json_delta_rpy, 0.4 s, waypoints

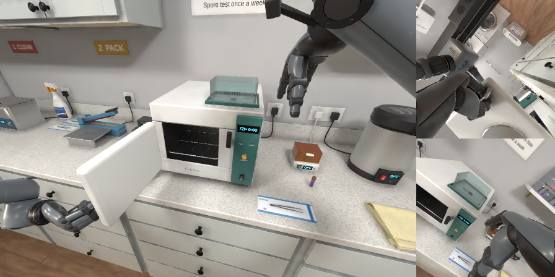R 522 -63 1323, 0 0 -100, 100 0 0, 96, tips 17 -13 122, 29 106 124, 6 107 125, -18 107 121. L 381 394 1034, 74 -65 17, 66 75 0, 0, tips 16 -46 121, 24 -54 124, 6 -49 124, -13 -50 120. Camera 138 23 1434, 84 21 -50, 24 -97 0

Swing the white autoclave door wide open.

{"right": {"position": {"x": -0.4, "y": -0.7, "z": 0.2}}, "left": {"position": {"x": 1.6, "y": 4.6, "z": 1.8}, "rotation": {"roll": -0.5, "pitch": 0.0, "yaw": -0.2}, "thumb": {"thumb_x": 3.6, "thumb_y": -20.3, "thumb_z": -10.4}, "index": {"index_x": -0.8, "index_y": 13.2, "index_z": -6.2}, "middle": {"middle_x": 0.0, "middle_y": 6.7, "middle_z": -3.5}, "ring": {"ring_x": 0.0, "ring_y": 2.9, "ring_z": -1.4}}}
